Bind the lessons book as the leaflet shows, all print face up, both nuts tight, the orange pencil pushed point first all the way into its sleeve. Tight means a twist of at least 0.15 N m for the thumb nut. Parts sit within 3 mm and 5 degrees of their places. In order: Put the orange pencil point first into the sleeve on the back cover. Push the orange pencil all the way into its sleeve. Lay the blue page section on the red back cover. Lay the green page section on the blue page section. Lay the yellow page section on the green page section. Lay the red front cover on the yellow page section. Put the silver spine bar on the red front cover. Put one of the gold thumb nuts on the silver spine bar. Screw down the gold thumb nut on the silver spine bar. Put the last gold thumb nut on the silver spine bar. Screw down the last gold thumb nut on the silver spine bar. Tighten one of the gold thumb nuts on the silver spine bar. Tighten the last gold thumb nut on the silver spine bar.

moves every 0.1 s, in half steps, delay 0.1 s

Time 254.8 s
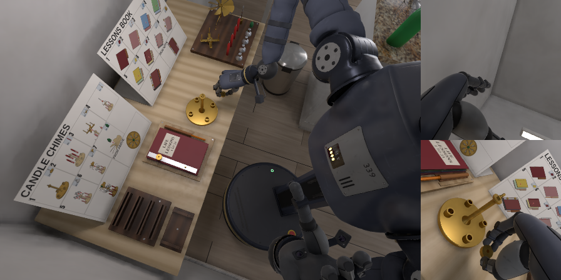C568 R526704375487598517401488495014t514532624i523562625m506560625r490543556l478542551e567599421 L537571252470430565489570570096t515512623i521394624m504394625r487393622l472396602e591683218

R489502397503480498500
R482500400500480497500
R476500402499480496500
R464502400498482494500
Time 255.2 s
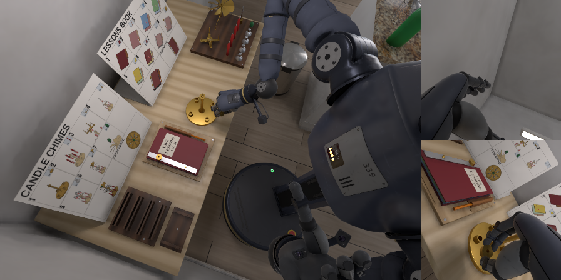C568 R522704354487598516402490480014t514532624i523562625m506560625r490543556l478542551e560615418 L537571252470430565489570570096t515512623i521394624m504394625r487393622l472396602e591683218

R454504400495482494500
R445504404494482492500
R440502407493480490500e442552458
R437502410491480491500e439542453
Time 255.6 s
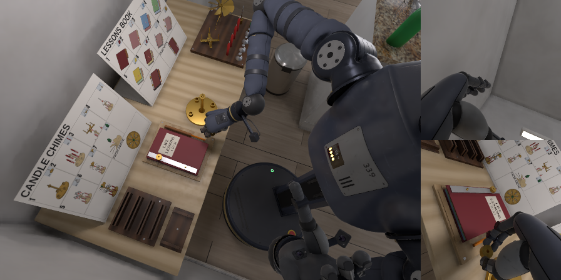C568 R511705332491599512406495467014t514532624i523562625m506560625r490543556l478542551e549630411 L537571252470430565489570570096t515512623i521394624m504394625r487393622l472396602e591684219

R438502411491482491500
R440506420491484491500
R440510430493486493500
R440512445491488494500
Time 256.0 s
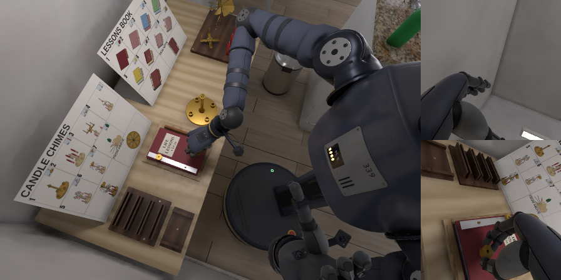C568 R498707315497600505410499456014t514532624i523562625m506560625r490543556l478542551e538638400 L537571252470430565489570570096t515512623i521394624m504394625r487393622l472396602e591683219

R444512457491490494500
R457508472492494496500
R472504481496496498500
R486502491
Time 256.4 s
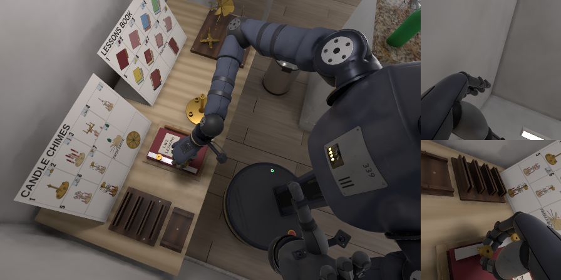C568 R488709308500600500413500451014t514532624i523562625m506560625r490543556l478542551e532639395 L537571252470430565489570570096t515512623i521394624m504394625r487393622l472396602e591683219

hold
hold
hold
hold
R505504496
